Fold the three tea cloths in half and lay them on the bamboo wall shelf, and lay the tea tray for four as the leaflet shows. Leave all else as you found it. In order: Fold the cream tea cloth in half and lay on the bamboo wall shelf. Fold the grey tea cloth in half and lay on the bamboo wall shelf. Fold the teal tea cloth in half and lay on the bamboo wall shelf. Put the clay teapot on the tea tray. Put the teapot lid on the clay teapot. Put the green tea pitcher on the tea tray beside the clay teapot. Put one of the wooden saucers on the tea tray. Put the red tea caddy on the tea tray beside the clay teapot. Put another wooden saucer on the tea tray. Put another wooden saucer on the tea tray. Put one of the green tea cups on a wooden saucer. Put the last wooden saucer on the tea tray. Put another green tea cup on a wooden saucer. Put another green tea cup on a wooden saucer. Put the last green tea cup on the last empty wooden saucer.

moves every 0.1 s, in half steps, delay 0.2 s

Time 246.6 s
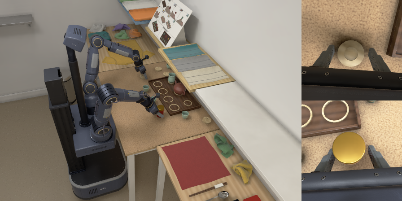C541 R528794555562577519530499405068e450704496 L497797669531594516546500411075e410706645

R503502499
hold
hold
hold
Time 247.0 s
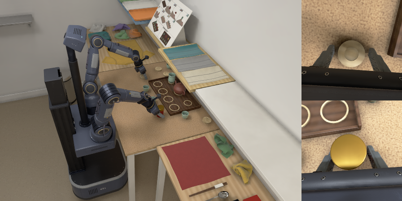C541 R529795555561577519530500405067e451704496 L497797670531594516546500411075e411706645

R500498500500500500495 L498498499500500500495
hold
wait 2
R498498499500500500495 L498500499500500500495
L498500499500500500495
